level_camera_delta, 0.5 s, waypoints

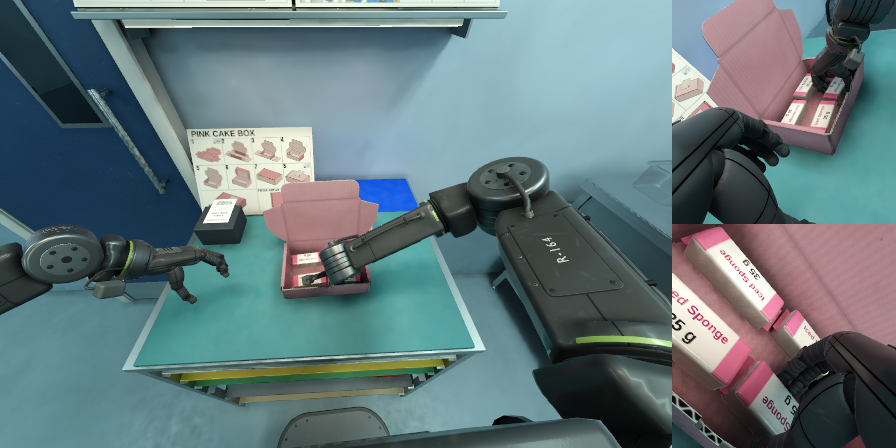R 17 554 330, 17 98 -8, -9 10 99, 43, tips 13 10 105, 18 67 105, 4 66 106, -10 66 102, -24 67 92. L -255 408 223, 25 95 -18, -58 0 -82, 58, tips 12 -4 104, 18 -74 105, 4 -75 105, -10 -75 102, -23 -76 91. Base. Head -5 46. Camera 1448, 0 72 69, 100 0 0

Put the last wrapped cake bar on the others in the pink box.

R510449501500497500501t500501500i500500500m500500500r500502500l500503500 L500500500500500500501t500500500i500500500m500500500r500500500l500501500 E499500
